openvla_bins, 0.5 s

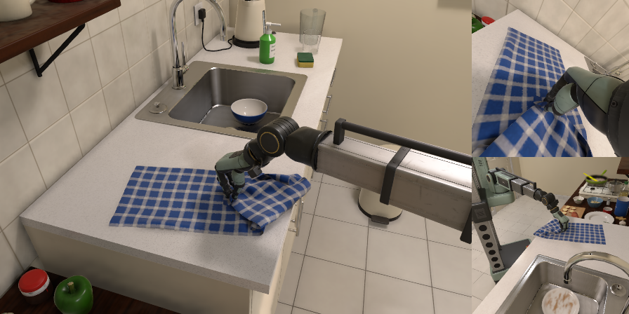R -14 90 943, -1 80 60, -84 -33 43, 0, tips 13 36 125, 22 49 125, 6 51 125, -13 48 122. Camera 1564, 0 -80 -60

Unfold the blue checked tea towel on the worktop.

117 125 129 128 128 128 0 128 128 128 128 128 128 128 128 128 128 128 128
